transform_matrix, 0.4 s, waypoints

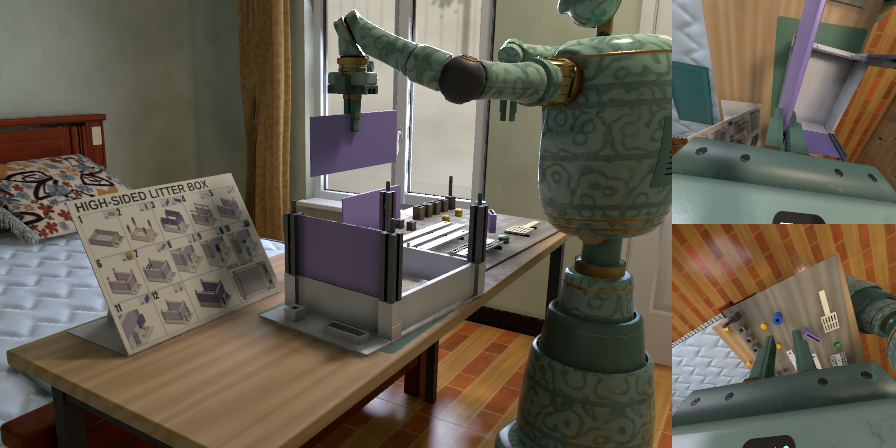R 481 -234 1134, 0 0 -100, -100 0 0, 24. L 315 607 1155, 0 0 -100, -99 -15 0, 5. Base. Camera -746 1544 1265, 75 -62 -23, -64 -77 0
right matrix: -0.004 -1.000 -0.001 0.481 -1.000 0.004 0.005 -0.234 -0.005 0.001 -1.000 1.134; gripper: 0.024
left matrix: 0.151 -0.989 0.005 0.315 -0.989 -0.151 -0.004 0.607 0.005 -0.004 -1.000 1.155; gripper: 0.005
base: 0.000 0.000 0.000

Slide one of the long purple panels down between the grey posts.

right matrix: -0.004 -1.000 -0.002 0.481 -1.000 0.004 0.004 -0.234 -0.004 0.002 -1.000 1.133
left matrix: 0.154 -0.988 0.004 0.290 -0.988 -0.154 0.000 0.660 0.001 -0.004 -1.000 1.133; gripper: 0.000
